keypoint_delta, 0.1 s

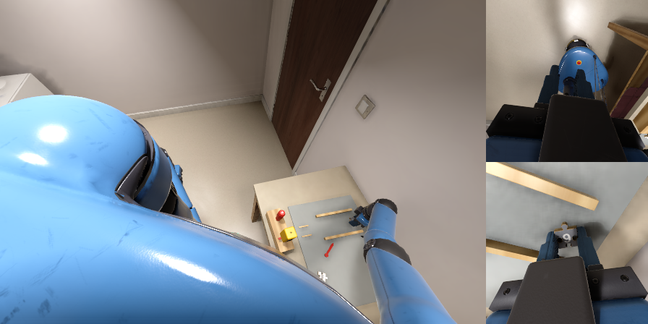R 574 923 209, 0 100 0, 77 0 64, 32. L -306 743 337, 0 100 0, 99 0 15, 26. Base. Camera 948, 0 85 52, 100 0 0

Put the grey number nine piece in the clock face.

R501477498504501504497501497 L500500500 B500500500
